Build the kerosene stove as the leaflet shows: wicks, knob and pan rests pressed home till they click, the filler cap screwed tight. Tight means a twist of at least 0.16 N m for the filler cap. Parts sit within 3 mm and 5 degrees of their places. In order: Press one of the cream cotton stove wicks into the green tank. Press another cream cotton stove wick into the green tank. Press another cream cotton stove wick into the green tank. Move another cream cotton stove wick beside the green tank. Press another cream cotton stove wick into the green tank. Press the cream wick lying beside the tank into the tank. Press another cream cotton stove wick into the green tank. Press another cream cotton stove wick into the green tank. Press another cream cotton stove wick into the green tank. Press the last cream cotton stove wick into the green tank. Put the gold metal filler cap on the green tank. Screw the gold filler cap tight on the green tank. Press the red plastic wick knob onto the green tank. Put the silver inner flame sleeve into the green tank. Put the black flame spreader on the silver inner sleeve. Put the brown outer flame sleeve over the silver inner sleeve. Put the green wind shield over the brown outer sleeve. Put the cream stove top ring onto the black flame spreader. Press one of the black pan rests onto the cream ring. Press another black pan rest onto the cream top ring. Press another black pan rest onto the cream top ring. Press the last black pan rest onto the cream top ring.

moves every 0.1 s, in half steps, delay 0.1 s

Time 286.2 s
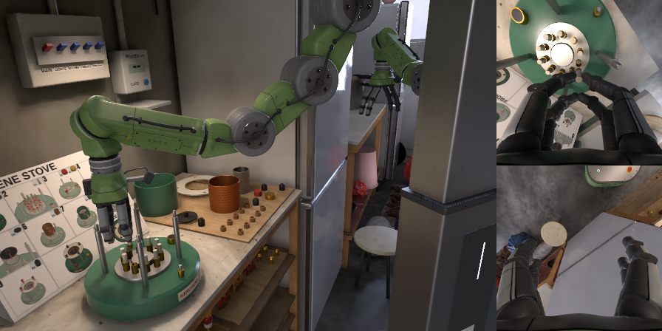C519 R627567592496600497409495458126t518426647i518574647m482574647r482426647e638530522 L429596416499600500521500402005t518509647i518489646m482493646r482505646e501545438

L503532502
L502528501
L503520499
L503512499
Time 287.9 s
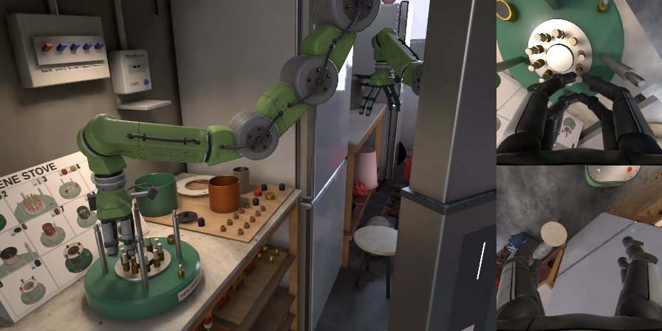C519 R627567592496600497409495458126t518426647i518574647m482574647r482426647e638530522 L430603416498600500521500402005t518509647i518489646m482493646r482505646e503546438

L502500497
L502502497
L502504497
L503506499
L503508499
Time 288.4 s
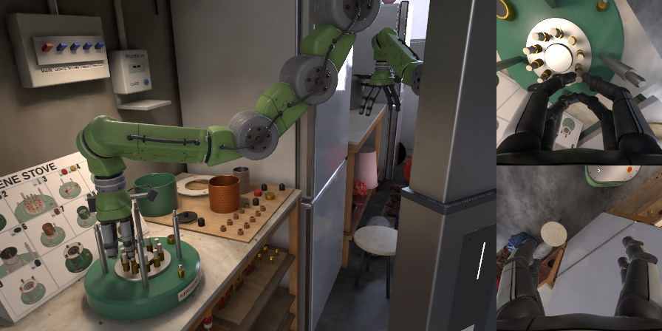C519 R627567592496600497409495458126t518426647i518574647m482574647r482426647e638530522 L430604416498600500521500402005t518509647i518489646m482493646r482505646e502546438

L503508499
L503510499
L503510499
L503510499
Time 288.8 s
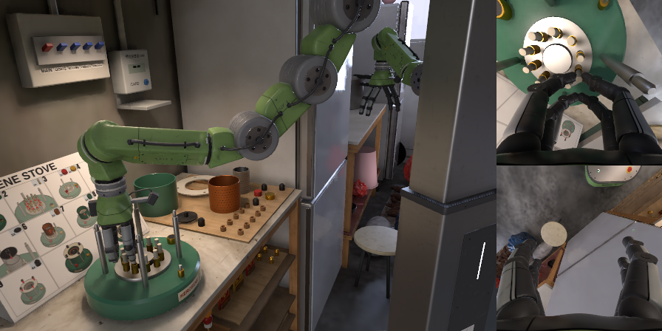C519 R627567592496600497409495458126t518426647i518574647m482574647r482426647e638530522 L430606416498600500521500402005t518509647i518489646m482493646r482505646e503547438

L503510499
hold
hold
hold
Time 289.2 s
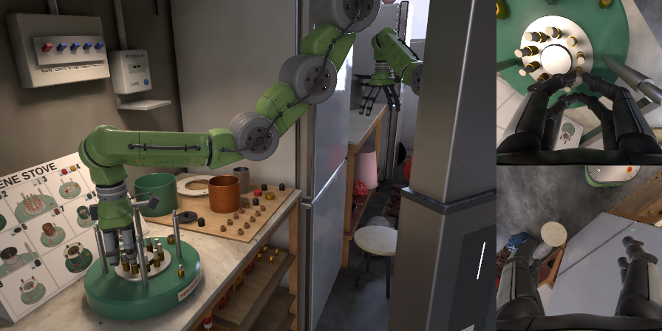C519 R627567592496600497409495458126t518426647i518574647m482574647r482426647e638530522 L430608416498600500521500402005t518509647i518489646m482493646r482505646e503547438

L501500498t500486493i500523488m500520489r500480489
Lt500478488i500533480m500530481r500470480
L503502499t500477487i500534479m500531480r500469479
L503502499r500469479
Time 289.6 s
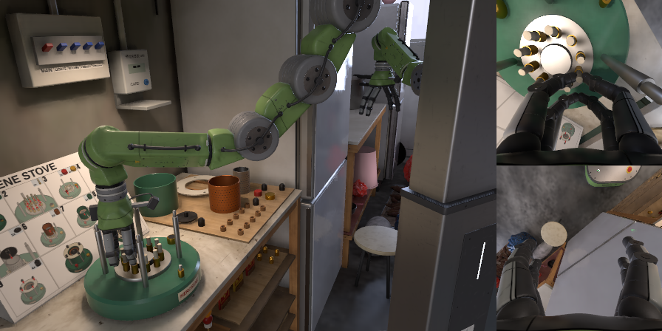C519 R627567592496600497409495458126t518426647i518574647m482574647r482426647e638530522 L430609416498600500521500402003t518509646i518490646m482494645r482504645e503547438

L503502499m500531480
L503502499
L503504499
L503506499
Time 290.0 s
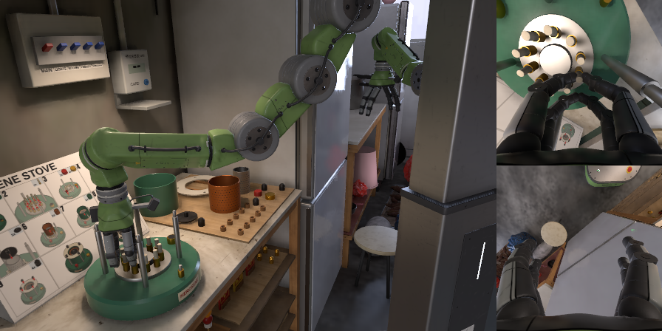C519 R627567592496600497409495458126t518426647i518574647m482574647r482426647e638530522 L430609416498600500521500402003t518509646i518490646m482494645r482504645e503547438

L503508499
L505512499
L505516499
L505518499
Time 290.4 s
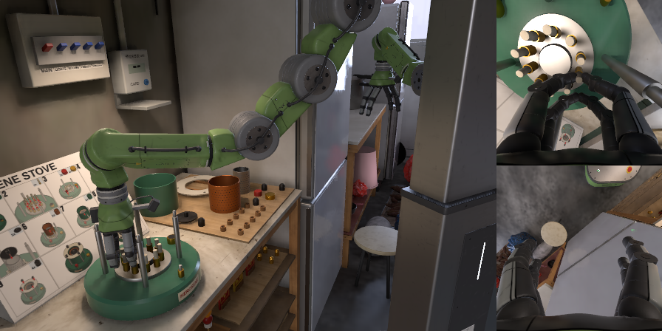C519 R628567593496600497409495458126t518426647i518574647m482574647r482426647e638530522 L430610416498600500521500402003t518509646i518490646m482494645r482504645e502547438

hold
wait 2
L504520500
hold
L505520499
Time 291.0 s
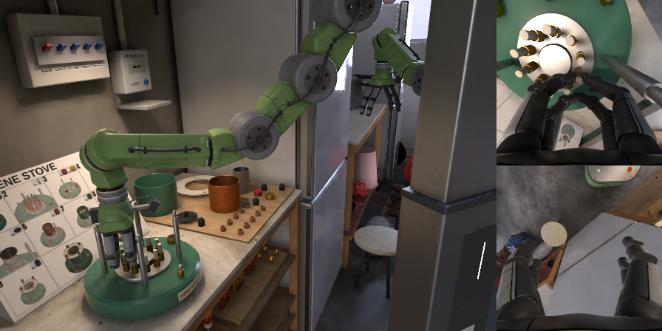C519 R628567593496600497409495458126t518426647i518574647m482574647r482426647e638530522 L430610416498600500521500402003t518509646i518490645m482494645r482504645e502547438

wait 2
L505516499
L504510500
L504506500
L504502498
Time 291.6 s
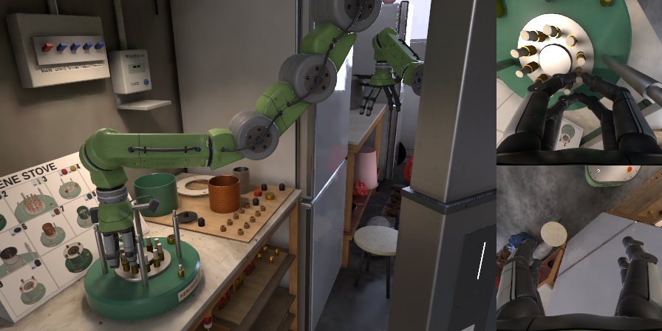C519 R628567593496600497409495458126t518426647i518574647m482574647r482426647e638530522 L430610416498600500521500402003t518509646i518490645m482494645r482504645e502547438

L504500498
L504498498
L503498499
hold
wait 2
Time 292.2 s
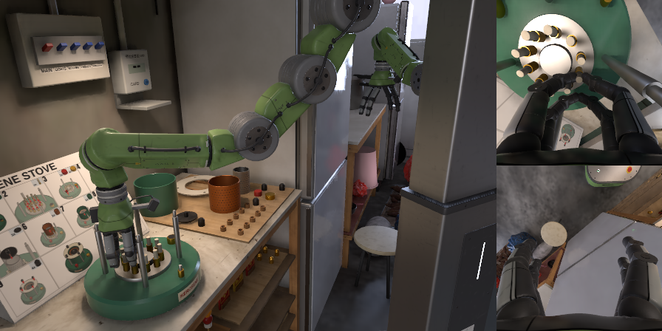C519 R627567592496600497409495458126t518426647i518574647m482574647r482426647e638530522 L430610416498600500521500402003t518509646i518490646m482494645r482504645e503547438

hold
L503498499
hold
L503496499
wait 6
L501496498
hold
hold
hold
hold
hold
L503498499
hold
hold
Lt500488494i500518491m500517491r500483491
Lt500499500i500501500m500501500r500499500
Lt500501500i500499500m500499500r500501500
Lt500501500i500499500m500499500r500501500
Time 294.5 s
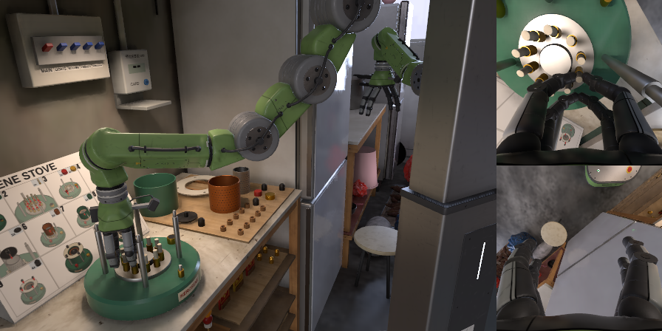C519 R627567592496600497409495458126t518426647i518574647m482574647r482426647e638530522 L430609416498600500521500402007t518511647i518488646m482492646r482506646e503547438

Lt500502499i500499499m500499499r500501499
Lt500502499i500498499m500498499r500502499
Lt500504500i500497500m500497500r500503500
Lt500502500r500503500
Lm500496501r500506501
Li500500501m500496501r500506501
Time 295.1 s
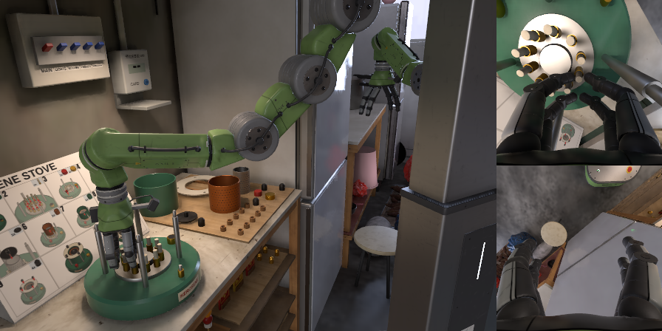C519 R627567592496600497409495458126t518426647i518574647m482574647r482426647e638530522 L430609416498600500521500402014t518514646i518485646m482489646r482509646e503547438

Lt500501501
Lm500498500r500503500
Lm500498500
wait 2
L503492499
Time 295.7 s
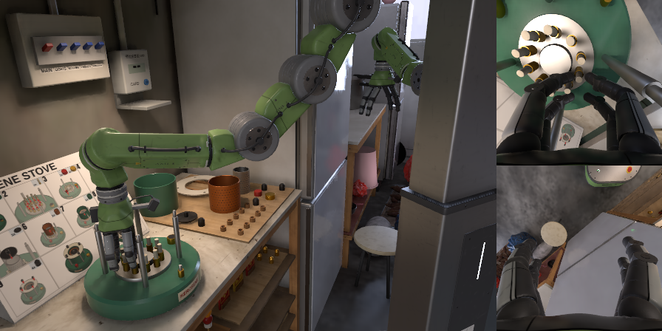C519 R627567592496600497409495458126t518426647i518574647m482574647r482426647e638530522 L430609416498600500521500402015t518515647i518485647m482485646r482515646e503547438

L503484499
L503478499
L503472499
L503462499
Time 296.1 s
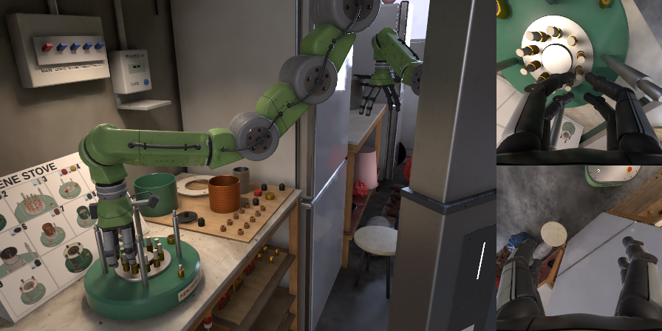C519 R627567592496600497409495458126t518426647i518574647m482574647r482426647e638530522 L430606416498600500521500402015t518515647i518485647m482484646r482515646e503547438

L503452499
L502446501
L501444505
L502446513
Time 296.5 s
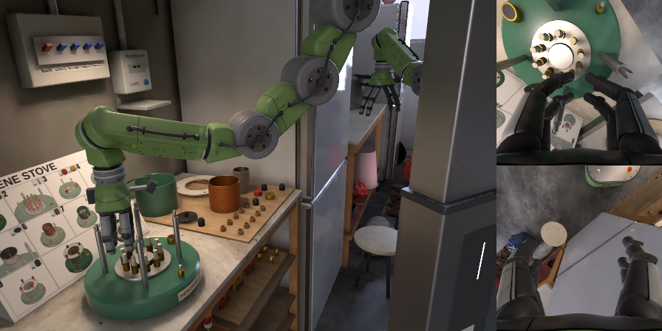C519 R627567592496600497409495458126t518426647i518574647m482574647r482426647e638530522 L429596416498600500521500402015t518515647i518485647m482484646r482515646e502545438

L504452521
L510464531
L514476536
L511486525
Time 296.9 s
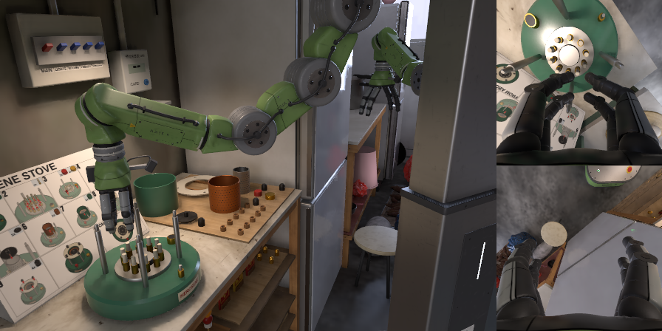C519 R627567592496600497409495458126t518426647i518574647m482574647r482426647e638530522 L431587422498600500521500402015t518515647i518485647m482484646r482515646e503544441

hold
hold
hold
hold
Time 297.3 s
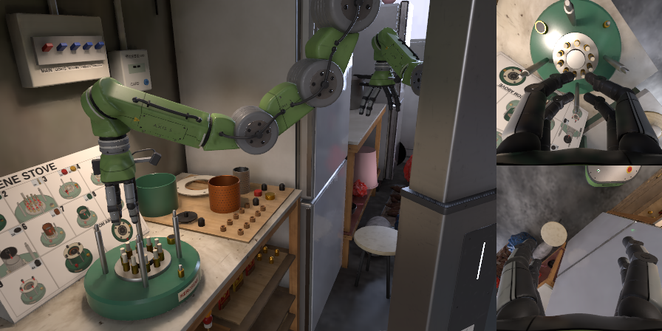C519 R627567592496600497409495458126t518426647i518574647m482574647r482426647e638530521 L431586424498600500521500402015t518515647i518485647m482484646r482515646e503544441

L512500516500502500500t500503500i500497500m500498500r500503500
L524500534500504500500t500508500i500492500m500492500r500508500
L535500552500508500500t500510500i500490500m500490500r500510500
L543500566500510500500
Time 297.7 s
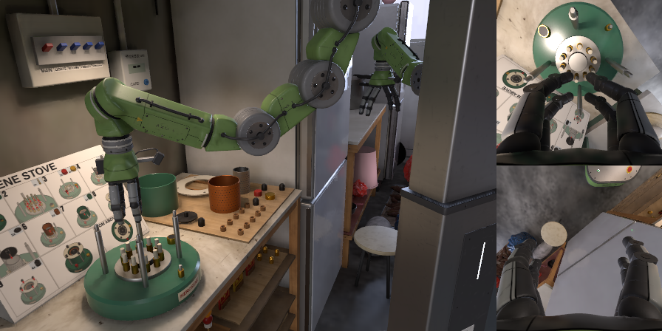C519 R627567592496600497409495458126t518426647i518574647m482574647r482426647e638530522 L434587429498600500519500402025t518521647i518480647m482480646r482520646e507547444

L550504574500512500500
L555510577500512500500
L560516576501514498500
L561522574501516498500
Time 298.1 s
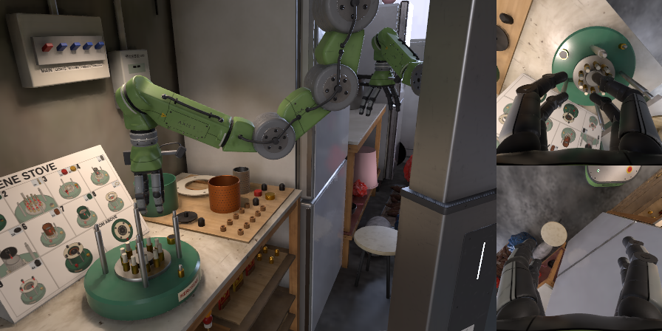C519 R627567593496600497409495458126t518426647i518574647m482574647r482426647e638530521 L445588445497600499510500401035t518526647i518475647m482474646r482526646e518552451

L562526572501516498500
L562530572503516499500
L561528570503516499500
L561528570501518498500
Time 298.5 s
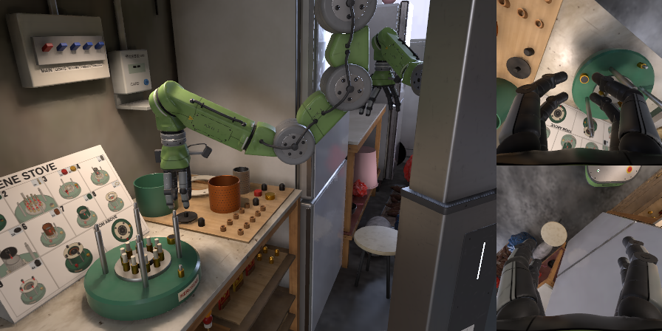C519 R627567592496600497409495458126t518426647i518574647m482574647r482426647e638530521 L458594461497600500498500400036t518526647i518474647m482474646r482526646e531558456

L563524571501518498500
L562522572501516498500
L564518573501516498500
L564514573503518499500
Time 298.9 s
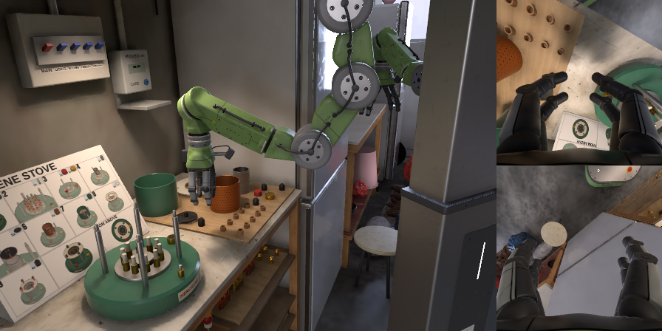C519 R627567593496600497409495458126t518426647i518574647m482574647r482426647e638530521 L471599476498600500485500401036t518526647i518474647m482474646r482526646e542561457

L564514573503518499500
L564516573502518501500
L563516575503518499500
L561514574501518498500
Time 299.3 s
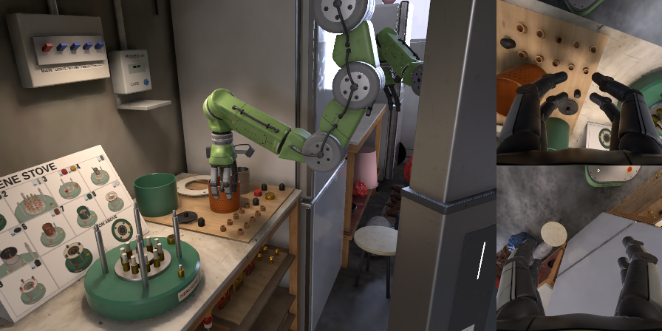C519 R627567593496600497409495458126t518426647i518574647m482574647r482426647e638530521 L483602491498600500474500404036t518526647i518474647m482474646r482526646e548562457

L560514576501516498500
L559514575503516499500
L558516577503514499500
L554518579503512499500
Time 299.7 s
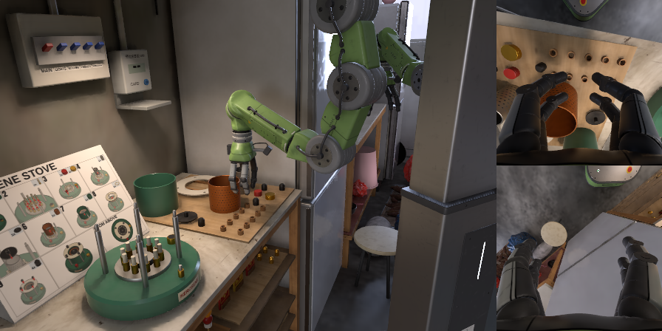C519 R627567593496600497409495458126t518426647i518574647m482574647r482426647e638530521 L498606509498600500460500408036t518526647i518474647m482474646r482526646e550564457

L551520580503510499500
L548520581501508498500
L548518581501508498500
L547520580503508499500
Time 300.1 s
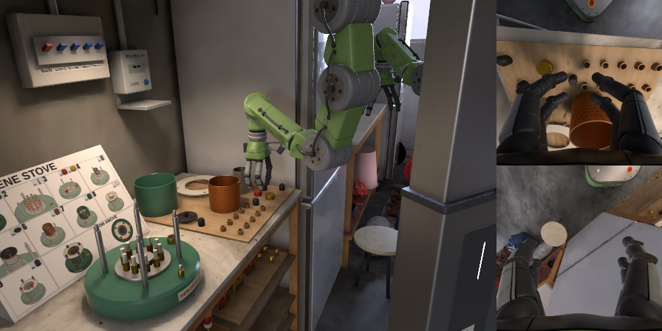C519 R627567593496600497409495458126t518426647i518574647m482574647r482426647e638530521 L509611526498600500454499411036t518526647i518474647m482474646r482526646e547564464

L538526566503506499500
L527532545503504499500
L514534524
L503528506e500494500
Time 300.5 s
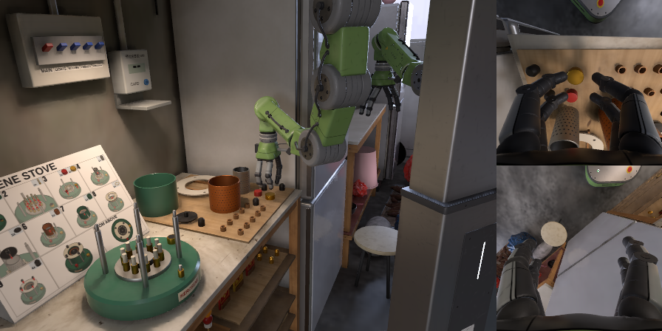C519 R628567593496600497409495458126t518426647i518574647m482574647r482426647e638530521 L516617539498600500450499413036t518526647i518474647m482474646r482526646e546564470

L499516497
hold
hold
hold
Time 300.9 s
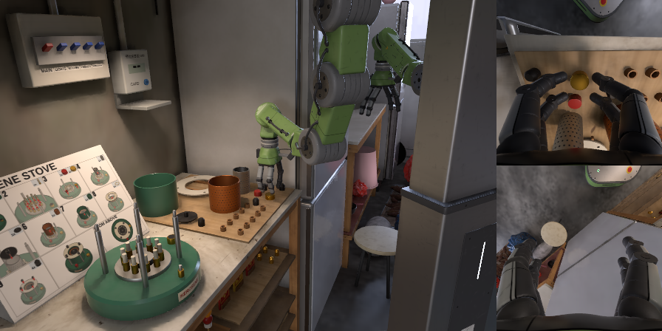C519 R628567592496600497409495458126t518426647i518574647m482574647r482426647e638530521 L516620539498600501450500413036t518526647i518474647m482474646r482526646e547563469

hold
hold
L498500499
hold
hold
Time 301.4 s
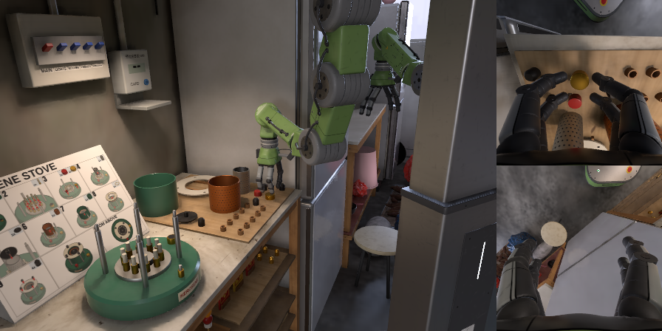C519 R627567593496600497409495458126t518426647i518574647m482574647r482426647e638530521 L516620539498600501450500413036t518526647i518474647m482474646r482526646e547563469

L499498497
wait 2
L499508497
L499516497
L498520499
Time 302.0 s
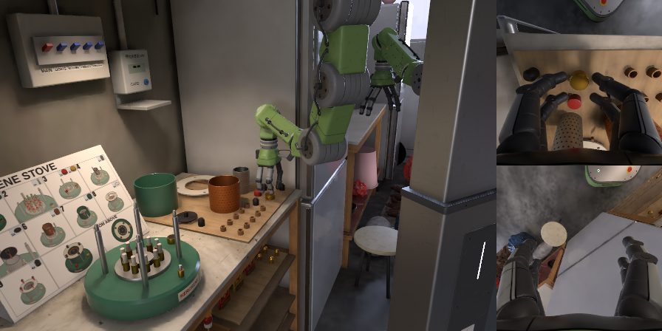C519 R628567593496600497409495458126t518426647i518574647m482574647r482426647e638530521 L516622539499600501450500413036t518526647i518474647m482474646r482526646e547563469

L498522499
L498520499
L501516498
L501510498
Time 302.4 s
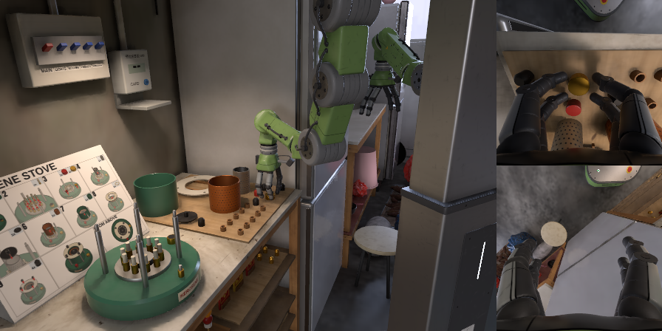C519 R627567593496600497409495458126t518426647i518574647m482574647r482426647e638530521 L516627539499600501450500413036t518526647i518474647m482474646r482526646e546563469

L501508498
hold
hold
Li500499500
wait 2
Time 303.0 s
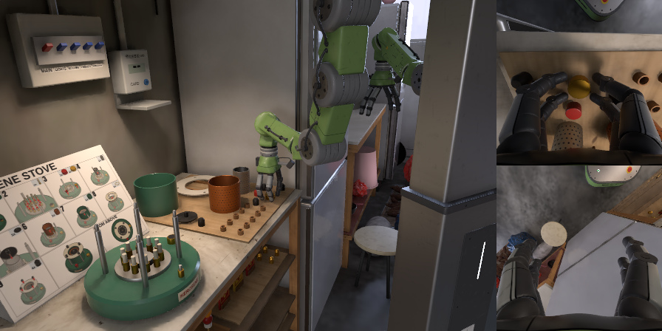C519 R627567593496600497409495458126t518426647i518574647m482574647r482426647e638530521 L516628539498600501450500413036t518526647i518474647m482474646r482526646e547563469

Lt500494500i500505500m500505500r500495500
hold
Lt500494500i500505500m500505500
Lt500494500i500505500m500505500r500495500
Lt500494500i500505500m500505500
